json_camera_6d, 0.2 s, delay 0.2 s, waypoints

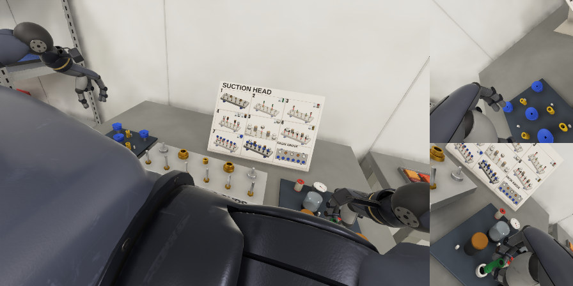R 297 198 484, -8 83 55, 15 -54 83, 8, tips 15 34 124, 24 57 126, 6 57 125, -10 40 63, -21 39 57. L -417 -145 668, -9 83 55, -32 50 -80, 52, tips 15 -13 124, 24 -80 125, 6 -80 125, -10 -40 66, -21 -39 60. Base. Camera 489, 8 -83 -55
{"right": {"position": [0.297, 0.198, 0.484], "rotation": [-0.986, -0.147, 0.083, 0.150, -0.538, 0.829], "gripper": 0.008, "thumb": [0.015, 0.034, 0.124], "index": [0.024, 0.057, 0.126], "middle": [0.006, 0.057, 0.125], "ring": [-0.010, 0.040, 0.063], "little": [-0.021, 0.039, 0.057]}, "left": {"position": [-0.417, -0.145, 0.668], "rotation": [0.944, 0.246, -0.222, -0.320, 0.503, -0.803], "gripper": 0.052, "thumb": [0.015, -0.013, 0.124], "index": [0.024, -0.080, 0.125], "middle": [0.006, -0.080, 0.125], "ring": [-0.010, -0.040, 0.066], "little": [-0.021, -0.039, 0.060]}, "base": [0.000, 0.000, 0.000]}

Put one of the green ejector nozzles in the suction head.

{"right": {"position": [0.299, 0.185, 0.476], "rotation": [-0.984, -0.158, 0.086, 0.159, -0.537, 0.828], "gripper": 0.000, "thumb": [0.016, 0.043, 0.122], "index": [0.022, 0.050, 0.123], "middle": [0.006, 0.053, 0.123], "ring": [-0.010, 0.040, 0.059], "little": [-0.021, 0.039, 0.053]}, "left": {"position": [-0.417, -0.146, 0.668], "rotation": [0.944, 0.245, -0.223, -0.320, 0.503, -0.802], "gripper": 0.052, "thumb": [0.015, -0.013, 0.124], "index": [0.024, -0.080, 0.126], "middle": [0.006, -0.080, 0.125], "ring": [-0.010, -0.040, 0.067], "little": [-0.022, -0.039, 0.060]}, "base": [0.000, 0.000, 0.001]}
